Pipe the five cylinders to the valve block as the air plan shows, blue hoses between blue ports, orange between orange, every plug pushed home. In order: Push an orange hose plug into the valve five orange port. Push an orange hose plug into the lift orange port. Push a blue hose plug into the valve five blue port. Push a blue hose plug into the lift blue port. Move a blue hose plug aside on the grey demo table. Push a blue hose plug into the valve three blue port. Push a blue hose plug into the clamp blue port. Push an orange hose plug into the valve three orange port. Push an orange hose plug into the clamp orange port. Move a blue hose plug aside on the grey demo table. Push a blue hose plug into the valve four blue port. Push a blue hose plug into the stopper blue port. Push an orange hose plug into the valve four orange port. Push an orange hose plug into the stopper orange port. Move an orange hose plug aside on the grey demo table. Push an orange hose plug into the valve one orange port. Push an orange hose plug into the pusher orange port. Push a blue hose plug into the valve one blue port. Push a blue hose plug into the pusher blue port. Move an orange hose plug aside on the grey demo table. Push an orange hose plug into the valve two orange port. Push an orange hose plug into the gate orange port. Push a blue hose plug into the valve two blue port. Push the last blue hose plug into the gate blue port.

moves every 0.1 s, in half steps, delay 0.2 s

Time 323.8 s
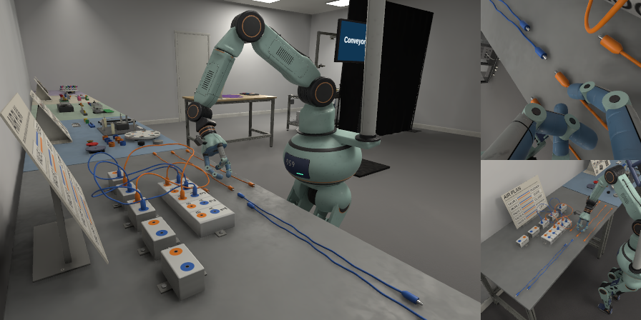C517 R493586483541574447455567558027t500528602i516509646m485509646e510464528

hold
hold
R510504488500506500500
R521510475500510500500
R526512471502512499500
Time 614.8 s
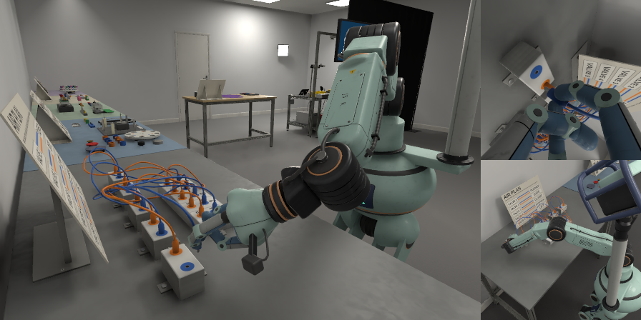C517 R486570358419554524452416526018t500529602i510495640m488499643e572490409

hold
hold
hold
hold
hold
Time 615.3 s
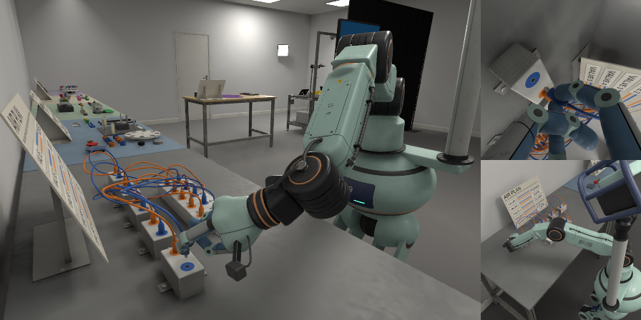C517 R482573359419554523452417526018t500528602i510495640m488499643e569494410

R503514501496502501500
R504524501494504502500
R504520501496504501500
hold
hold
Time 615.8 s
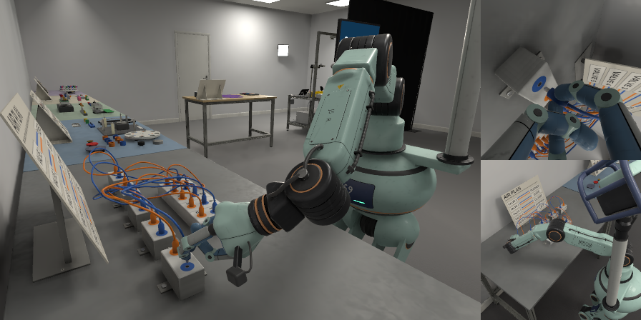C517 R482576359419554523453417529018t500529602i510495640m488499643e569496409

hold
R498502501
R497504499
R499510498
R500512500
R500510500
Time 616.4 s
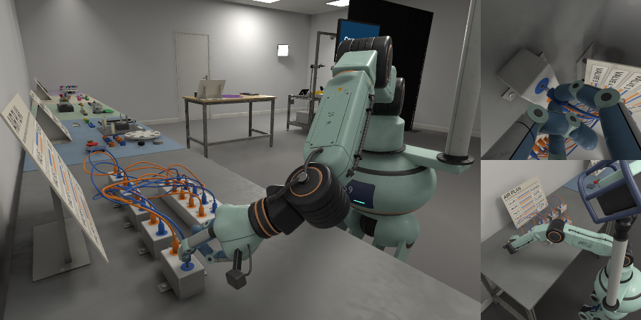C517 R482577359419554523453417529018t500528602i510495640m488499643e569497409

hold
hold
hold
R503506501
R503512501
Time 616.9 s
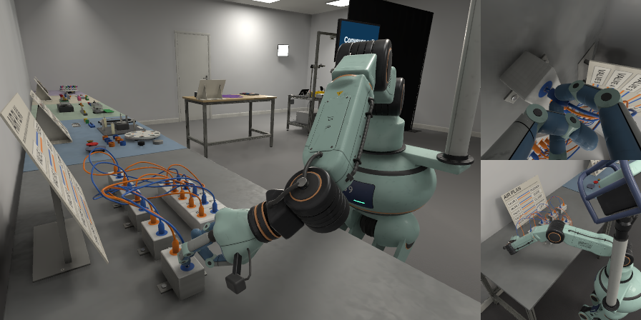C517 R482579359419554523453417529018t500529602i510495640m489500643e569498409

R503514501
R502512499
R500512500499500498500
R500512500
R499506503
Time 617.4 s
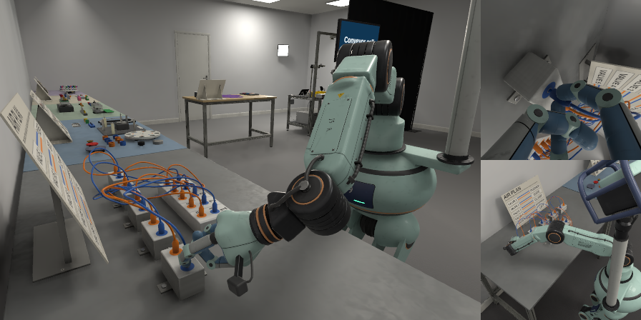C517 R483580359419554523453417529017t500528602i511497641m490502643e569499408

R497500503
R496498501
hold
hold
hold
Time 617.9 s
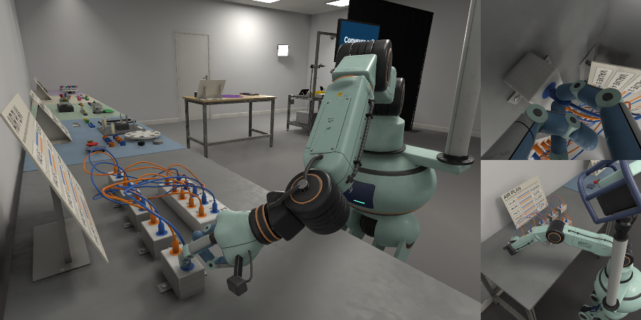C517 R483580359419554523453417530018t500529602i511496640m489502643e569498408

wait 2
Ri485500493m516494490
Rt500500499i512507501m490506498
Ri510506500
Ri510506499m490506498
Rt500500501i508507503m494505502
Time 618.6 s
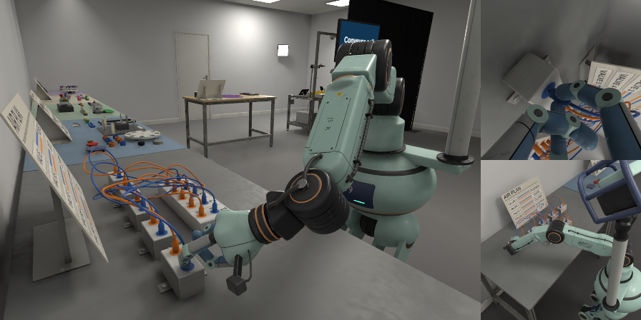C517 R483580359419554523453417530019t500529602i512497640m488502642e569498409

Ri500506505m501502504
Ri494504504m506500503
Ri493502503m505499503
Ri495501502m504499502
hold
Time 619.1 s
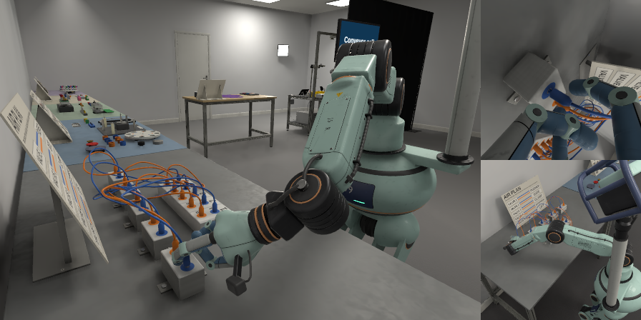C517 R483580359419554523453417530031t500529602i520507644m481509644e569498409

Rm501500501
hold
hold
R504492499
R508484497
R506488498
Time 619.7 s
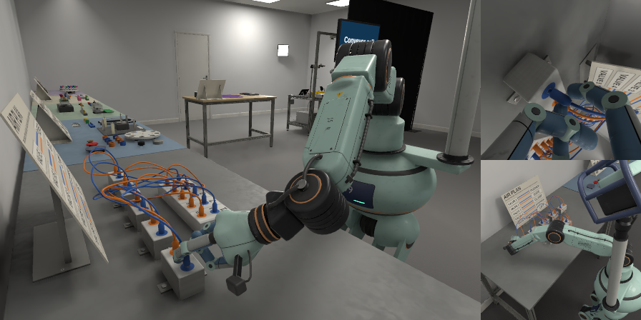C517 R483580359419554523453417530026t500529602i515508646m485509647e569498409

hold
R500500500
hold
Ri492496500m508495500
Ri480489487m520489487
Ri480489487m520489487
Ri492496497m520490486
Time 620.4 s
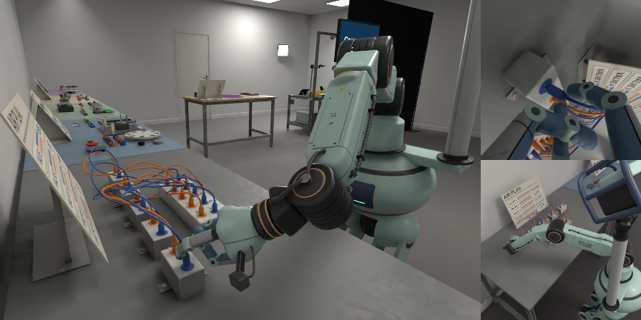C517 R484578359419554523453417530024t500529602i514508647m486508647e569497409

Ri481492486m521493485
Ri479492485m522495486
Ri477492483m519495487
Rt500500499i478494485m518496488
hold
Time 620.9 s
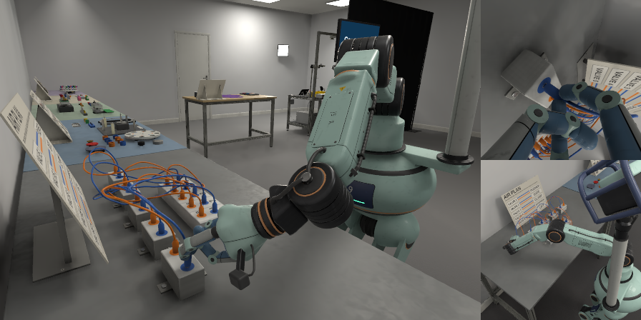C517 R484577359419554523453417530015t500528602i511500643m493501642e569496409

hold
Rt500500501
hold
hold
R497506503
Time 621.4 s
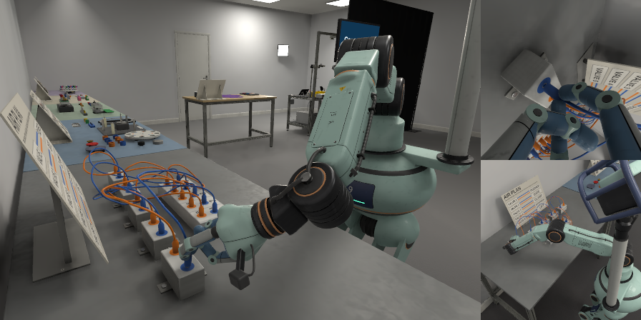C517 R484577359419554523453417530015t500529602i510500643m493501642e569496409

R495508504
R497514503
R499522503
R501528502
R501532502
R501532502
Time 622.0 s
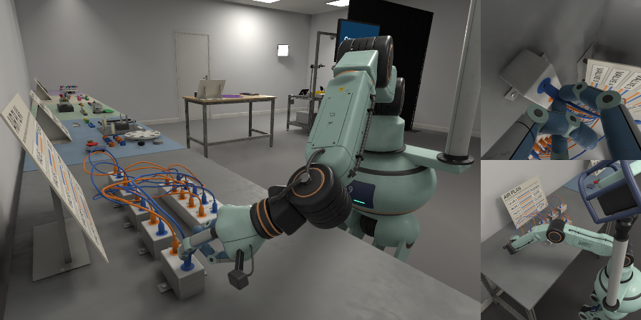C517 R483578359419554523453417530015t500529602i511501643m493502642e569497409

hold
R497518503
R495508504
hold
R496510501
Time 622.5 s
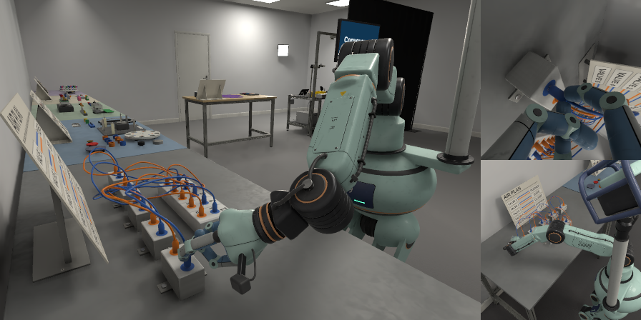C517 R484579359419553523454417530018t500529602i512506644m494507642e569498408

hold
hold
hold
hold
hold
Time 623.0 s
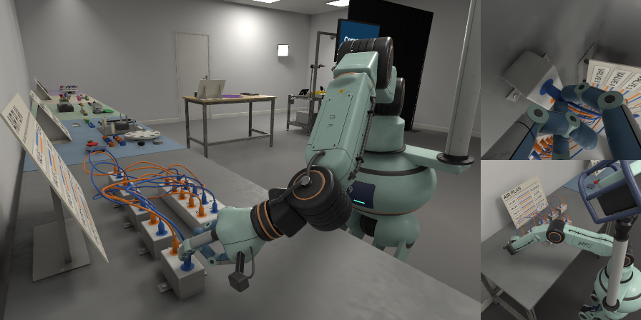C517 R483578359419554523453417530016t500529602i511503643m493504642e569497409

R495508504
R494504507
R495510504
R499520503
R503528501
R503534501
